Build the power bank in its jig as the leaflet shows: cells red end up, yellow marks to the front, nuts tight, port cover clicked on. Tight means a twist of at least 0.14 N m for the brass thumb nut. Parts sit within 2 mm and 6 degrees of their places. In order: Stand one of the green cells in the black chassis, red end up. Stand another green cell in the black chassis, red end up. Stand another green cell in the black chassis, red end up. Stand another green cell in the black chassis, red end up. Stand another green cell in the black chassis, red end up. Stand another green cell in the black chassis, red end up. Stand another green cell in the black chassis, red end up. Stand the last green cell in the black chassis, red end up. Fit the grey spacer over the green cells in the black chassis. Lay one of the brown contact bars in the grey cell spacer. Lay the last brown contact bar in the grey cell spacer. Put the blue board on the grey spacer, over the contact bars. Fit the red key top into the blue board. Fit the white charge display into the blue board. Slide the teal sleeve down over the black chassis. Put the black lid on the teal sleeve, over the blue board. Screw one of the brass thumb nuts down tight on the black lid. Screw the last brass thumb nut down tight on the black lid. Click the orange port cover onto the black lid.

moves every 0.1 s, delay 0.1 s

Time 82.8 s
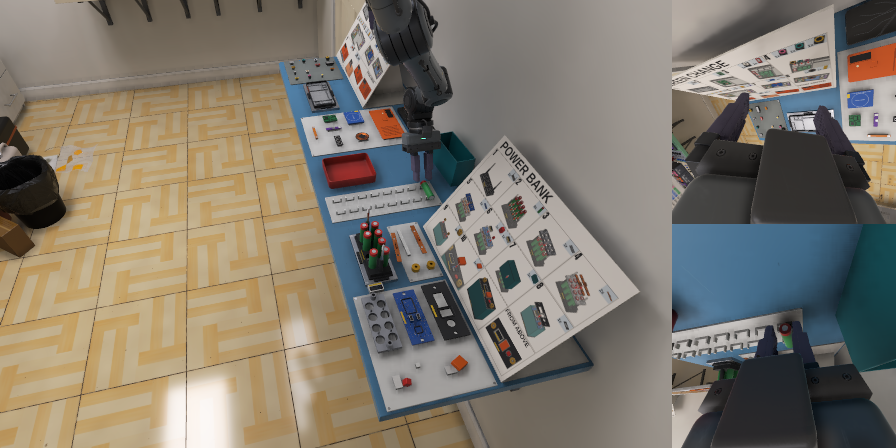C547 R560695474510587453598500522025e531580450 L533629597514593533477535409094e436576596

hold
R500501500
R500500500500500500475
R500500500
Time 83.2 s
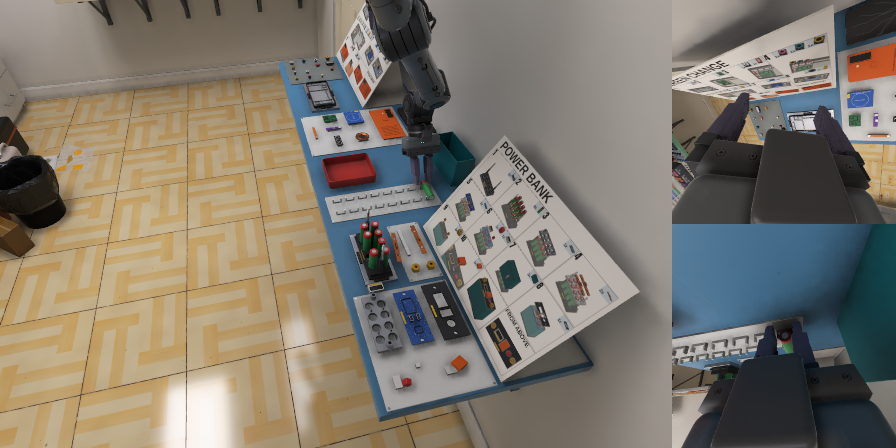C547 R561696474511587453598500522025e531580451 L533629597514593533477535409094e436576596

hold
hold
hold
hold
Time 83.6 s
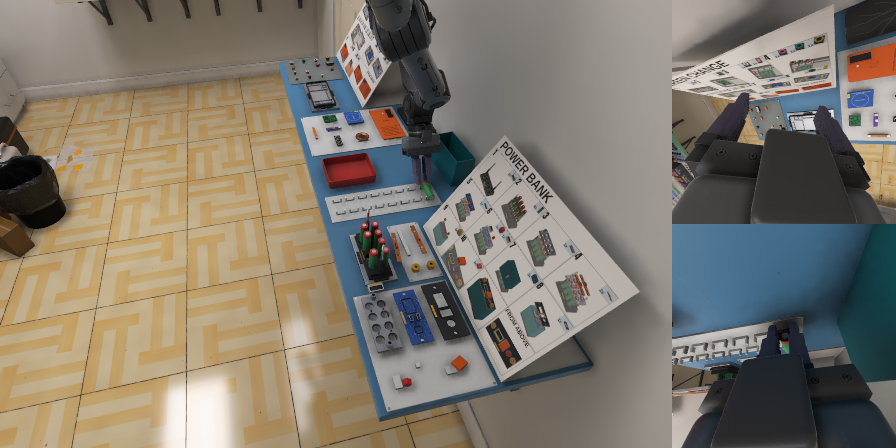C547 R561696474511587453598500522016e531580451 L533629597514593533477535409094e436576596

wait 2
R499496500
R499490500501500500500
R498482498503501500500
R497472496506503500500
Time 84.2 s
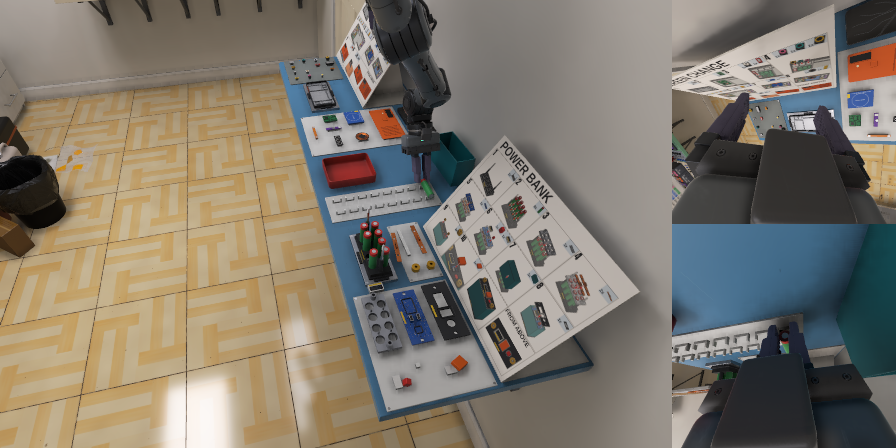C547 R560693474511588454598500522016e531580444 L533629597514593533477535409094e436576596

R495463492511504500500e496499446
R493456490515505499500e490496438
R492452487518506499500
R490453484520507499500
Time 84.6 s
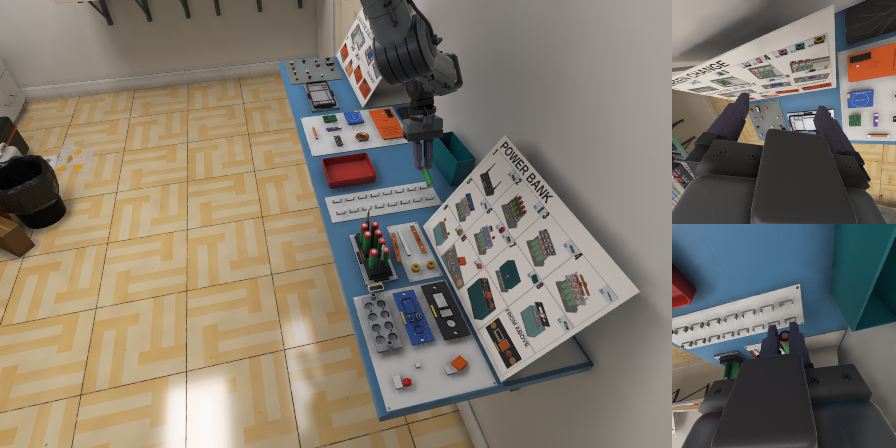C547 R557673470510596475599494514016e526579418 L533629597514593533477535409094e436576596

R487456479521507499500
R483461474520507499500
R479469468521507499500
R476477464522507499500
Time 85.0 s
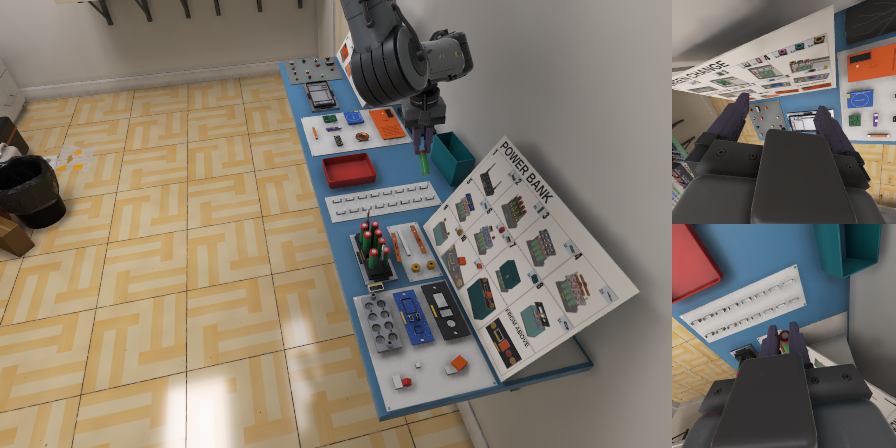C547 R552657461510599500599490502016e515565386 L533629597514593533477535409094e436576596

R475484460522506498500
R475490459522506498500
R475494457522507498500
R476497456522507497500
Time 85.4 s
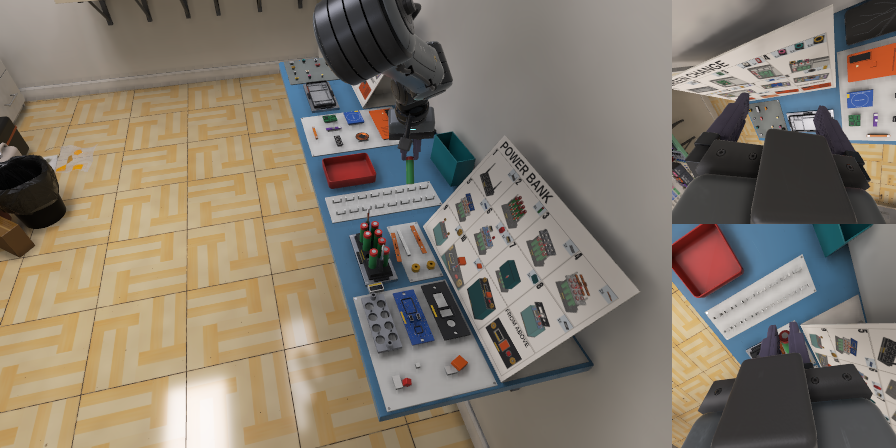C547 R539651441514593534599490487016e506536364 L533629597514593533477535409094e436576596

R475499455522507497500
R475501454521507498500
R476505454521507498500
R476509457521506497500
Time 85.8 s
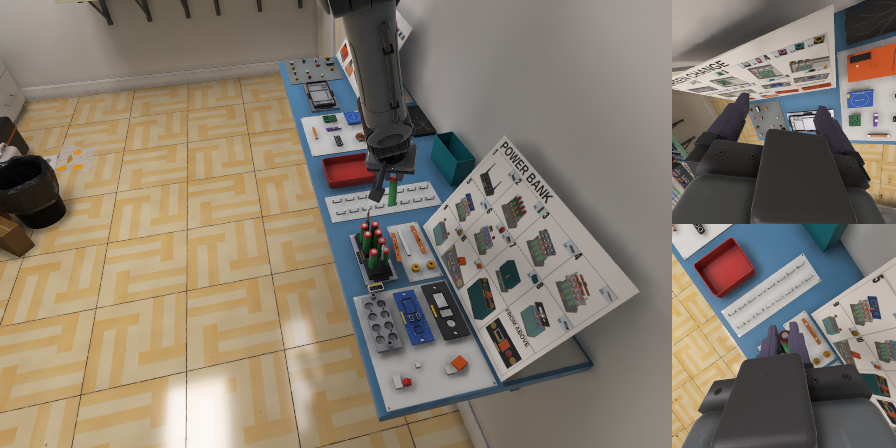C547 R528651421521577560596494474016e504524359 L533629597514593533477535409094e436576596

R478517463519506498500
R482524469517506499500
R488530479513504499500
R492533487508503499500
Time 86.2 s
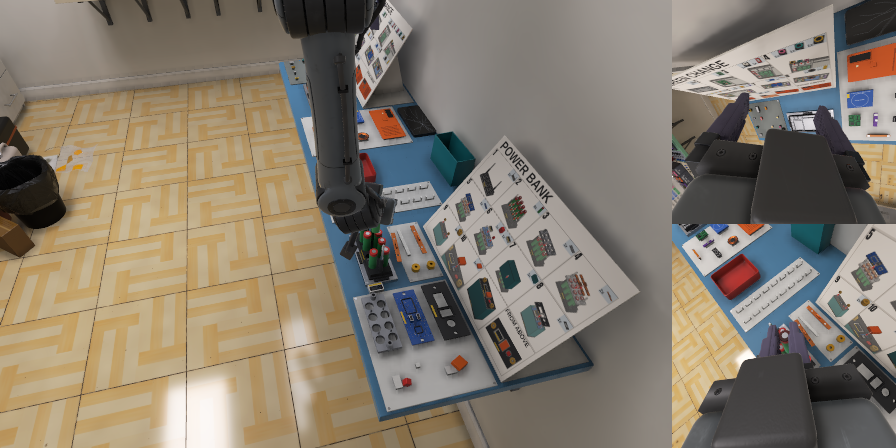C547 R521659408528561575594499466016e492540364 L533629597514593533477535409094e436576596

R497531495
R499527498501500500500
R501520499500500500500
R500513500
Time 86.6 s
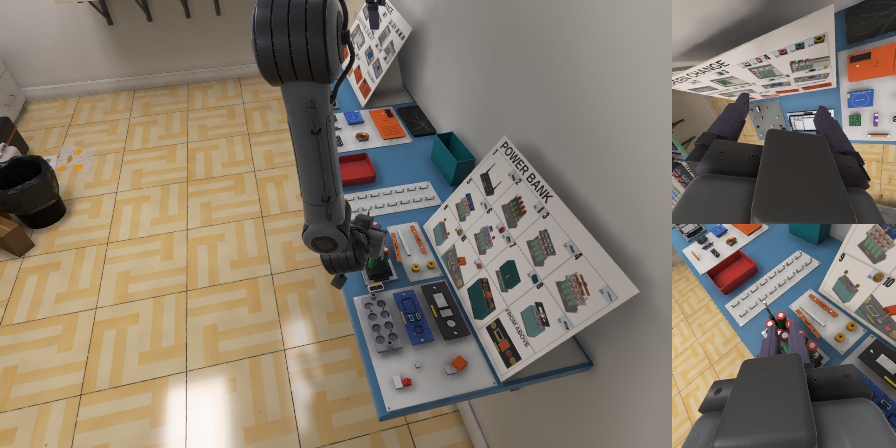C547 R520673406530556578593500464016e489553372 L533629597514593533477535409094e436576596

R499506500
hold
hold
hold
